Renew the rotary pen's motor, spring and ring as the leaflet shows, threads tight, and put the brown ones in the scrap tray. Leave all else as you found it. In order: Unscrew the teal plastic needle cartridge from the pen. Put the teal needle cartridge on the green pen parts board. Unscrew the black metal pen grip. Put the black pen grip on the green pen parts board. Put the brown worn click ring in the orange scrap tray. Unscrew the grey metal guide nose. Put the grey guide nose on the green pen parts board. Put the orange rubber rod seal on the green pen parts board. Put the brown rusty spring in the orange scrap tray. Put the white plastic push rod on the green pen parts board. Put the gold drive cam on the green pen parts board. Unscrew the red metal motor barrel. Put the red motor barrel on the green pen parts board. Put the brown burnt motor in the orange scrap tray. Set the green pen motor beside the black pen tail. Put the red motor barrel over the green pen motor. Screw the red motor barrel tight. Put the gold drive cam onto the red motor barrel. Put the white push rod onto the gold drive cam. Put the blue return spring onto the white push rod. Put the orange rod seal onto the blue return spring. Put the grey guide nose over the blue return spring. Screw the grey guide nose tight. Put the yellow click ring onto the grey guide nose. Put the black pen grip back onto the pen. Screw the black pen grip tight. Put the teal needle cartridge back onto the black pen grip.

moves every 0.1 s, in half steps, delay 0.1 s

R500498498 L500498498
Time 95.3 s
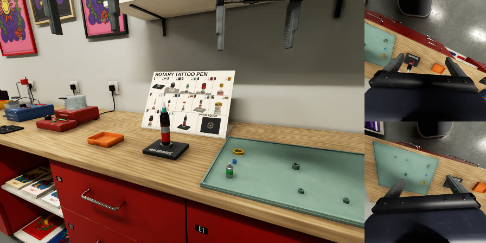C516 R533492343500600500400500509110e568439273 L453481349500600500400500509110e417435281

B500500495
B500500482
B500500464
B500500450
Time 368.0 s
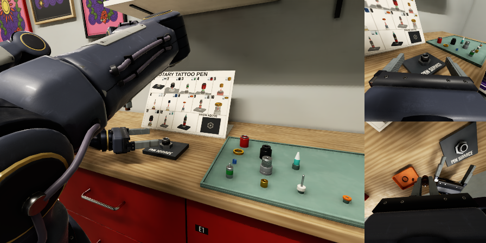C516 R443534419500600499570499429017e486485355 L473555398592510539539500408110e383484399

R428536530503488501500
R437552526501490502500e441540529
R452566520500490500500
R462574514502488499500
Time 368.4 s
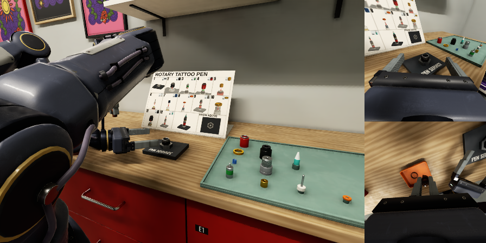C516 R430545425500600499576499435017e473492361 L473555398592509539539500408110e383484398

R477570507503488501500
R488558503501488502500
R496546500500488500500
R498532496500490500500e502524506
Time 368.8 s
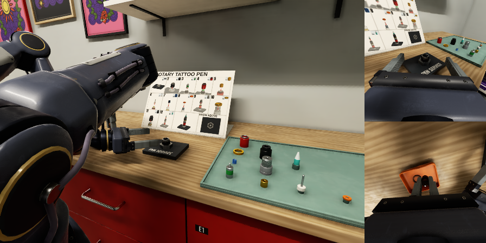C516 R426558427500600500581500442017e471498363 L473555398592509539539500408110e383484398

R500516496500494500500
hold
hold
hold
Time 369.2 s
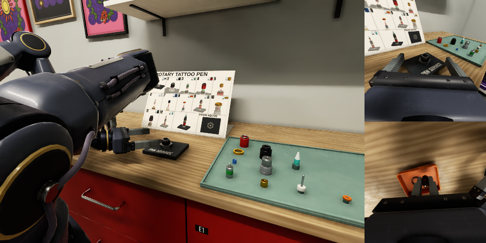C516 R426560427500600500583500444017e472500363 L473555398592509539539500408110e383484399

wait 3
R500496496
hold
R501498497
hold
R501500497
R501504497
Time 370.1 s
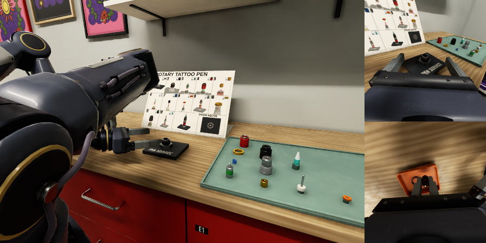C516 R426560426500600500583500444017e472500363 L473555398592509539539500408110e383484399

R499512498
R499520498
R502524499
R502520499
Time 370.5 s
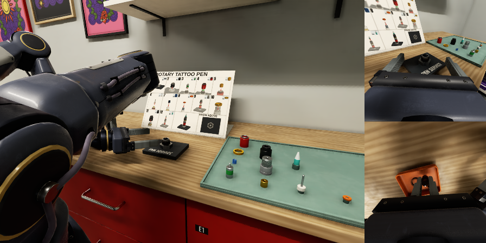C516 R426564427500600499583500444017e472502363 L473555398592509539539500408110e383484399

R501514497
R499506498
R499502498
hold
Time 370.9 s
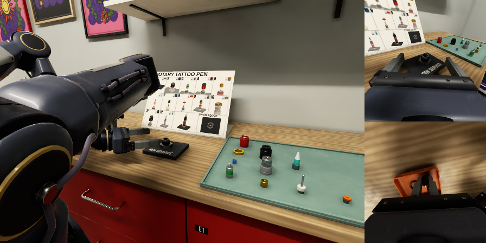C516 R427567427500600500583500444017e472503363 L473555398592509539539500408110e383484399

hold
hold
R501500497500500500515
R501500497500500500511
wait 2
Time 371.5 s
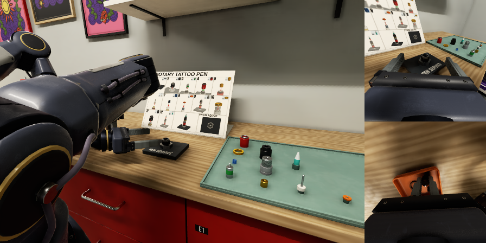C516 R427567427500600499583500444031e472503363 L473555398592509539539500408110e383484399

hold
hold
hold
hold
R500484496
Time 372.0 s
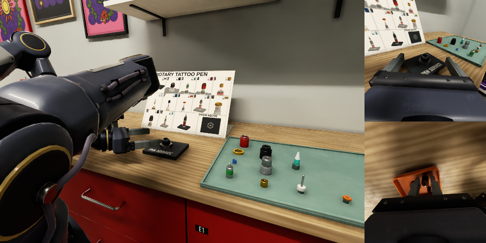C516 R427567427500600499583500444028e472503363 L473555398592509539539500408110e383484399

R500470496
R501454497502502499500
R503442497500506500500
R511428491500508500500e508470492
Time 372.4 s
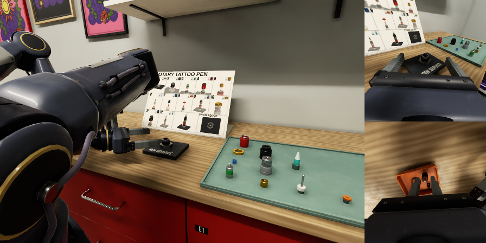C516 R427558426500600500582500442028e472498362 L473555398592509539539500408110e383484399

R521420483500508500500
R536420472500508500500
R549432462500508500500
R559444454500508500500e568468467
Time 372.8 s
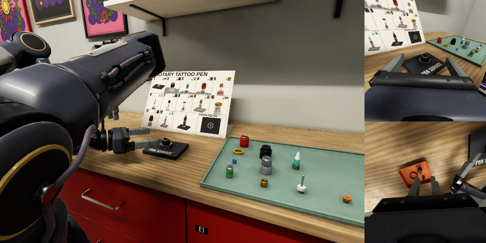C516 R434542421500600500578500438028e480489358 L473555398592509539539500408110e383484399

R562456452500508500500
R566464451498508501500
R568468450498508501504
R573476447500508500500e573484452
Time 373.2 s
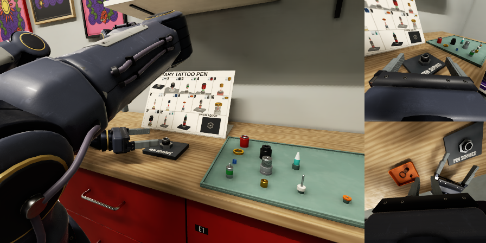C516 R448534411500600500574500433028e495483350 L473554398592509539539500408110e383484399

R577482446500508500500
R577488446498508501500
R577488446498508501500
R577492446500508500500e559492438
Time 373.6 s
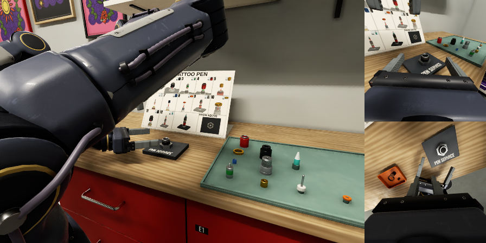C516 R464531400500600500570501429032e510479337 L474555397592510539539500408110e383484399

R577498446499508498500
R574502445499508498500
R574502445500508500500e547494432
R571506446498508501500
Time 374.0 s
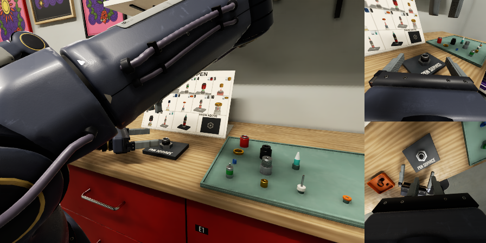C516 R481532389500600501566501425032e522478322 L474554397592510539539500408110e383484399

R571512446498508501504
R573516446500508500500e535502429
R571516448500508500500
R571518448499508498500
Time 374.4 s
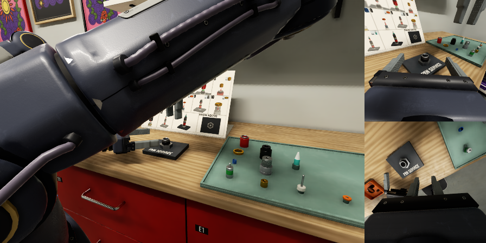C516 R496535378500600501561501421036e529478306 L474555397592510539539500408110e383484399

R570518449499508498500e522506434
R570522449500508500500
R571526448498508501500
R570532449500508500500
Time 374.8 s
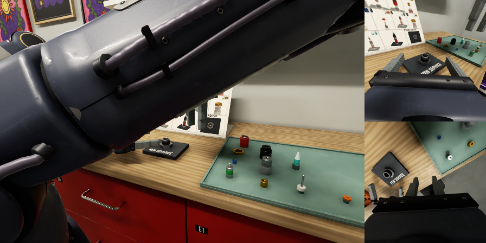C516 R512540367500600500556500417036e533479292 L474555397592510539539500408110e383484399

R567536452500508500503e513516444
R559546455499508498500
R552554459499508498500
R535560470500506500495e513530473
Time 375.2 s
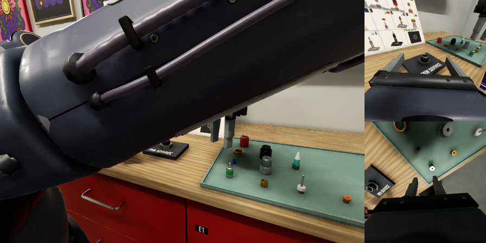C516 R525550357500600500551500414039e536482280 L474555397592510539539500408110e383484399

R520560481500506500500
R509556490
R501548497499502498505
R498534501
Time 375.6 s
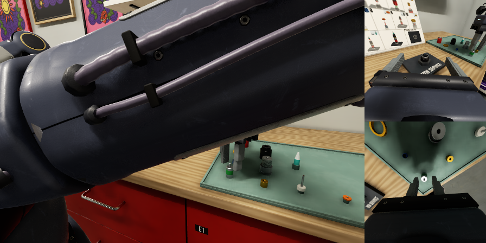C516 R529562355500600500549500413034e538488279 L474555397592510539539500408110e383484399

R498524501e506522504
hold
R497502499
hold
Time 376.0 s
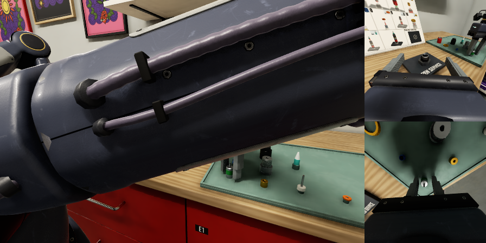C516 R529566355500600500548500413034e539491279 L474555397592510539539500408110e383484398

hold
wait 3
R496498500
hold
hold
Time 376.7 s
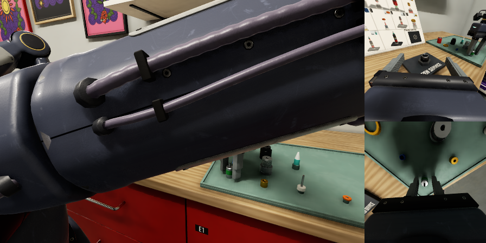C516 R528566355500600500548500413034e539491280 L474555397592510539539500408110e383484398

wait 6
R498498501500500500494
hold
R498498501
R498498501502500499494
hold
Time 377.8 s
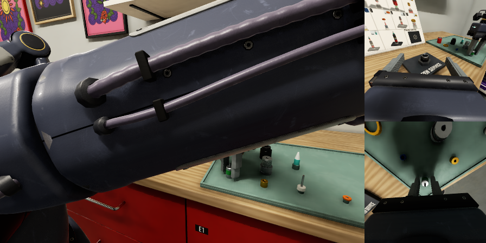C516 R528566356500600500548500413022e539491280 L474555397592510539539500408110e383484398

R497498499500500500494
hold
R497498499500500500494
hold
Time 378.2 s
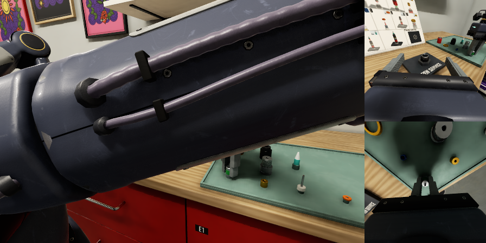C516 R528566356500600500548500413017e539491280 L474555397592510539539500408110e383484398

hold
hold
R497486499
R497472499
R493456505
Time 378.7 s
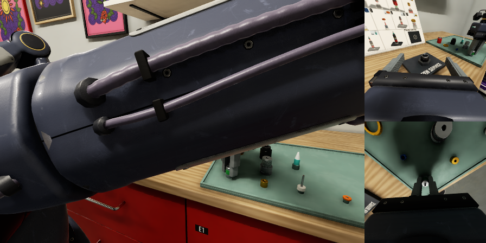C516 R528564356500600500548500413017e538489279 L474555397592510539539500408110e383484398

R486446513
R469444530
R454446545e494486548
R445454554
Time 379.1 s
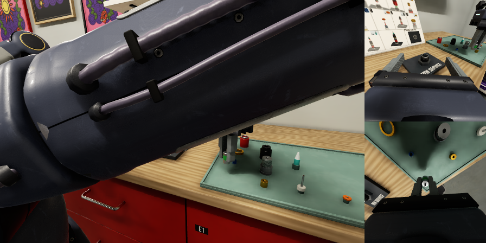C516 R524554360500600500548500413017e536484285 L474555397592510539539500408110e383484399

R439464556
R435474558
R434480560e486504575
R437486557
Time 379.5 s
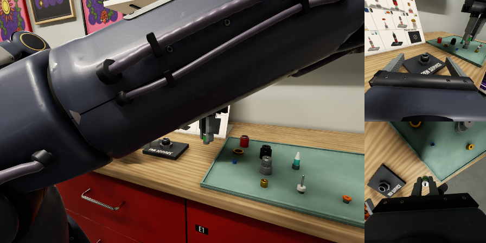C516 R511547373500600500548500413017e534483300 L474555397592510539539500408110e383484399

R435488558
R437492557
R439496556e474514572
R437500557
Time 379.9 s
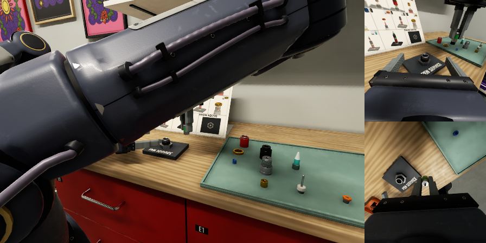C516 R498545385500600500548500413017e528484315 L474555397592510539539500408110e383484399

R436506559
R443514555
R453522544
R470530528e485526537
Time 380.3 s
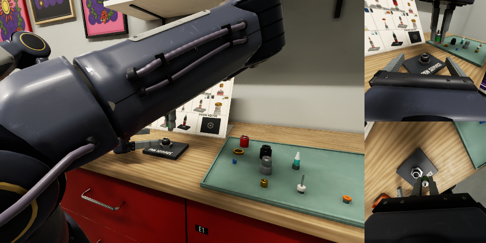C516 R486547397500600499548499413017e521487329 L474555398592510539539500408110e383484398

R487532514
R495528504
R497522499
R499510498
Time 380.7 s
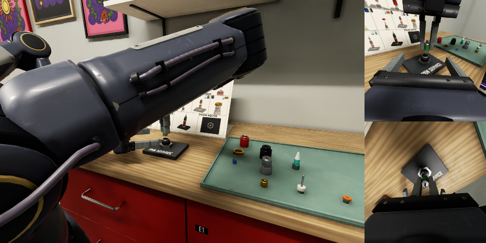C516 R483554401500600500548500412017e521491332 L474555397592510539539500408110e383484399

hold
hold
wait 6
R500502500
R500504500
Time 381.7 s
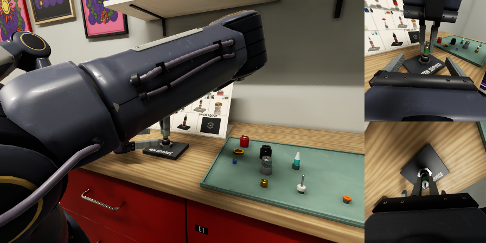C516 R483555401500600500548500413017e521491332 L474555397592510539539500408110e383484399

R500504500
R500502500
hold
hold
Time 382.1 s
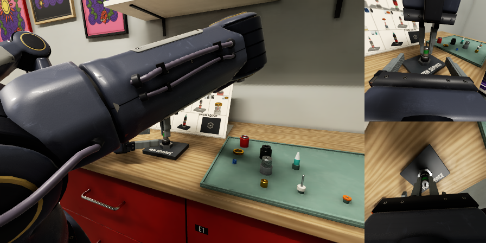C516 R483556401500600500548500413017e521491332 L474555397592510539539500408110e383484399

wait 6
R498500501
hold
R497500499
R499502498
R499504498
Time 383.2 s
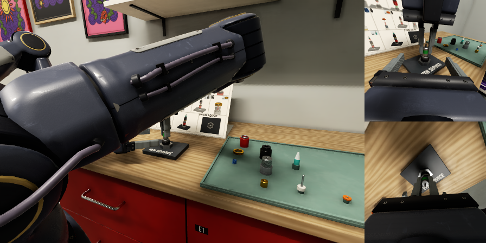C516 R483556401500600500549500413017e521492333 L474555397592510539539500408110e383484399

R497506499
R497506499
R497504499
R499502498
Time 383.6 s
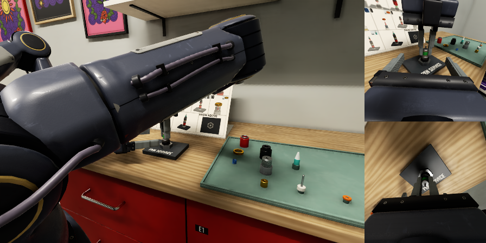C516 R483558401500600500548500413017e521492333 L474555397592510539539500408110e383484399

R499504498
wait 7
R499502498500500500514
R499502498500500500515
hold
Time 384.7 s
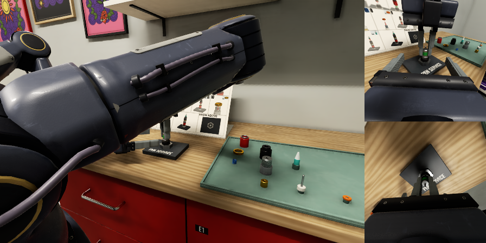C516 R483558401500600500549500413017e521492333 L474555397592510539539500408110e383484399

hold
hold
hold
hold
R498486496
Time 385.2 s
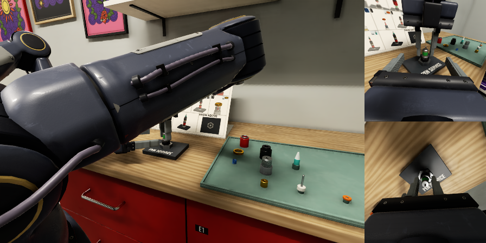C516 R483558401500600500548500413032e521492333 L474555397592510539539500408110e383484399

R498470496500500500503
R501454497e497486497
R508446499500500500506
R537450500
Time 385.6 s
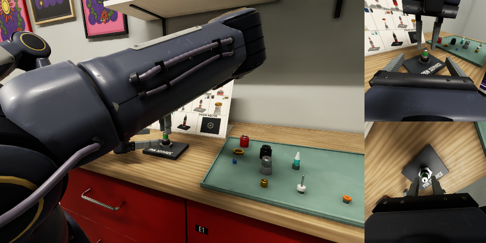C516 R484550401500600500548500413036e520489332 L474555397592510539539500408110e383484399

R565460501500500500504
R584472499e517500478
R589482499500500500503
R591490499
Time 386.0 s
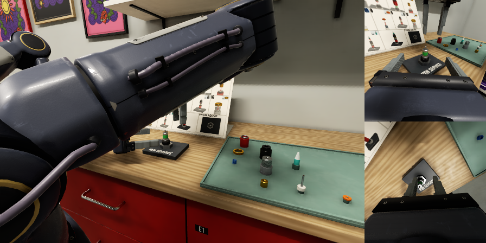C516 R500544402500600500549500413043e523487327 L474555397592510539539500408110e383484399

R592494502
R590500501
R591506499e511520495
R591510501
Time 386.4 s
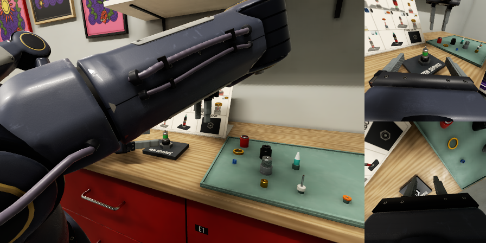C516 R520544402500600500548500413043e526489324 L474555397592510539539500408110e383484399

R588514502500500500504
R587518500
R589526500
R581534501501500497500
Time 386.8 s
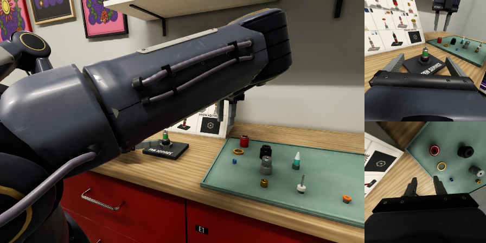C516 R540548402499600500549500413047e526494326 L474555397592510539539500408110e383484398

R574540499501500497497
R551546498
R530552498e501540513
R513550501501500497507
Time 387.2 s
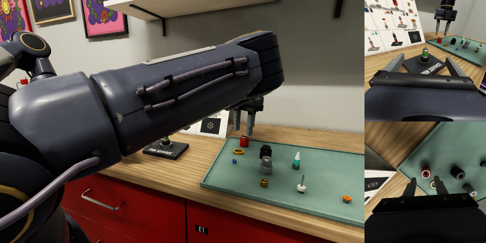C516 R552558403500600500549500413047e526501329 L474555397592510539539500408110e383484398

R503544501
R498532501
R497522499
R497512499
